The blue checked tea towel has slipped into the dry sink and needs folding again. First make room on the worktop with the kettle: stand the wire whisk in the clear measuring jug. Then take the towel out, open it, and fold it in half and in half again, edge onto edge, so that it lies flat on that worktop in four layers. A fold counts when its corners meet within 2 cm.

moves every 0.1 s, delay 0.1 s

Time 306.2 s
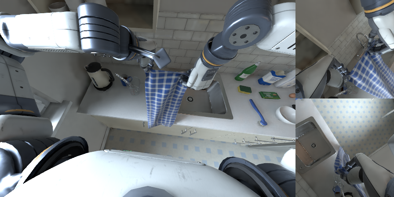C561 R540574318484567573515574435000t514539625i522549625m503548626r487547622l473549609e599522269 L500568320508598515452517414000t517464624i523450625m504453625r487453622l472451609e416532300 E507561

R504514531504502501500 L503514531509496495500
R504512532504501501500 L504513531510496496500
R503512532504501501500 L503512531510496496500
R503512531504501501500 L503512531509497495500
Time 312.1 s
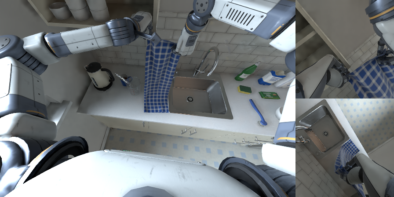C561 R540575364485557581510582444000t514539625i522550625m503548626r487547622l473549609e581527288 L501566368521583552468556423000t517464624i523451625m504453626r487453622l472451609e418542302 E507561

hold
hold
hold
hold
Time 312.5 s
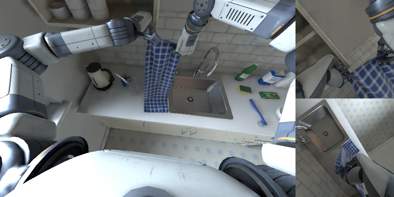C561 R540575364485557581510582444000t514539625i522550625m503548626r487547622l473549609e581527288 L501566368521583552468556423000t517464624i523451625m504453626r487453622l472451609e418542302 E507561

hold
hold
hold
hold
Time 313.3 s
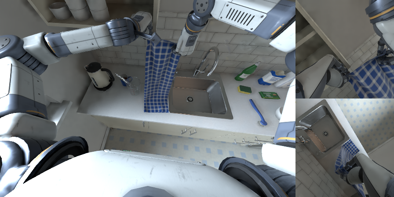C561 R540575364485557581510582444000t514539625i522550625m503548626r487547622l473549609e581527288 L501566368521583552468556423000t517464624i523451625m504453626r487453622l472451609e418542302 E507561

hold
hold
hold
hold
hold
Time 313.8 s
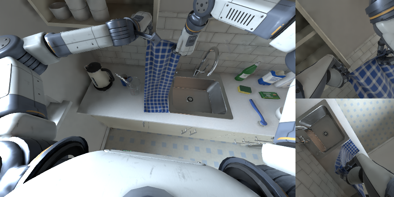C561 R540575364485557581510582444000t514539625i522550625m503548626r487547622l473549609e581527288 L501566368521583552468556423000t517464624i523451625m504453626r487453622l472451609e418542302 E507561

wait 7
R506499498500503500500e502495497 L507500501501500499500
R512499495500505499500 L513501503501501499500
R515500494500505499500 L516501503501502499500
R515500495500506500500 L517501502502503499500
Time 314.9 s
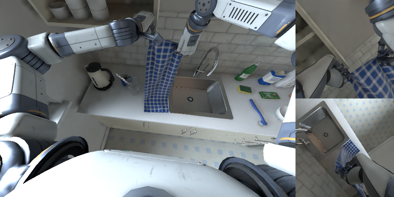C561 R544575363490557581508582443000t514539625i522550625m503548626r487547622l473549609e583526286 L505566369522582552468557424000t517464624i523451625m504453626r487453622l472451609e422543304 E507561

R514500495500506500500 L516501502
R512500495499505500500 L513501503501502500500e509498505
R507500497 L508501502
R502500499500501500500
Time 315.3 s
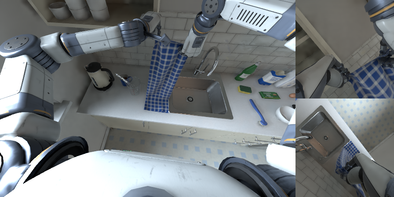C561 R549575361496558582503582442000t514539625i522550625m503548626r487547622l473549609e585526284 L511566370525581553466558426000t517464624i523451625m504453626r487453622l472451609e425544306 E507561

L500500499501500499500
hold
R500500500 L500500500500500500500
hold
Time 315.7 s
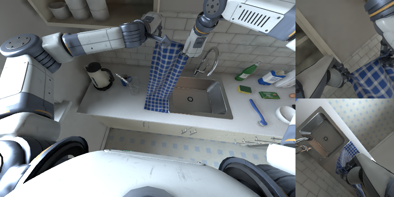C561 R550575361497558582503582442000t514539625i522550625m503548626r487547622l473549609e586526284 L512566370525580554466559427000t517464624i523451625m504453626r487453622l472451609e425544306 E507561

hold
hold
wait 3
R500499500
Re500501499 L500499500e500501500
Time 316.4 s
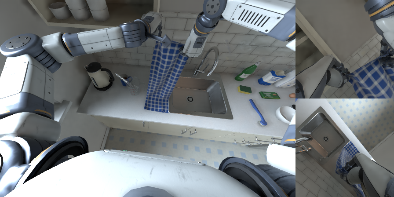C561 R550575361497558582503582442000t514539625i522550625m503548626r487547622l473549609e586526284 L512566370525581554466559427000t517464624i523451625m504453626r487453622l472451609e425544306 E507561

Re499503499 Le500502500
Re499505499 Le500503500
Re499506499 Le500505500
Re499508499 Le500506500
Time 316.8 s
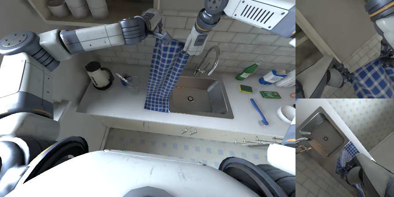C561 R550572361496558582503582442000t514539625i522550625m503548626r487547622l473549609e585525284 L512563370525581553466559427000t517464624i523451625m504453626r487453622l472451609e426542306 E507561

R500499500e498509499 Le501506500
Re498510499 Le501507500
Re497510499 Le501507500
Re497511499 Le501508499
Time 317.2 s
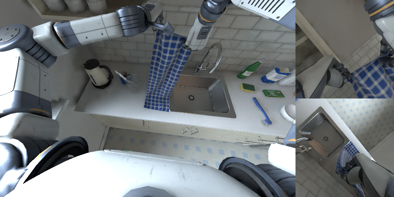C561 R550566361496558582503582442000t514539625i522550625m503548626r487547622l473549609e585522284 L512557370525581554466559427000t517464624i523451625m504453626r487453622l472451609e426539306 E507561

Re496512499 Le501509499
Re496512499 Le502510499
Re495512499 L500499499e502509499
Re495512499 Le502509499
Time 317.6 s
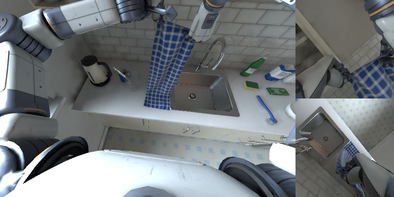C561 R550557361496558582503582442000t514539625i522550625m503548626r487547622l473549609e583519283 L512549370525581553466559427000t517464624i523451625m504453626r487453622l472451609e426534306 E507561

Re495512500 Le502510499
R500500500e495512500 L500500500e502510499
Re494512500 Le503509499
Re493512500 Le503510499
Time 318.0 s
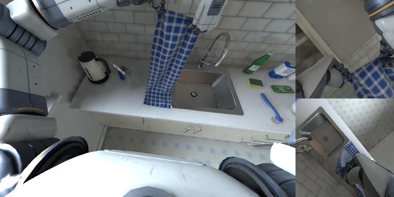C561 R550548361496558582503582442000t514539625i522550625m503548626r487547622l473549609e581515283 L512540370525581554466559427000t517464624i523451625m504453626r487453622l472451609e427529305 E507561

Re493511500 Le503510499
Re493511500 Le503510498
R500500500e493509500 L500500500e503508498
Re495508500 Le502506499
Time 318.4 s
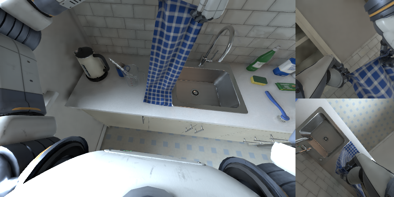C561 R550539361496558582503582442000t514539625i522549625m503548626r487547622l473549609e577512283 L512530370525581554466559427000t517464624i523451625m504453626r487453622l472451609e429525304 E507561

Re496506500 Le502505499
L500501500
R500501500
hold
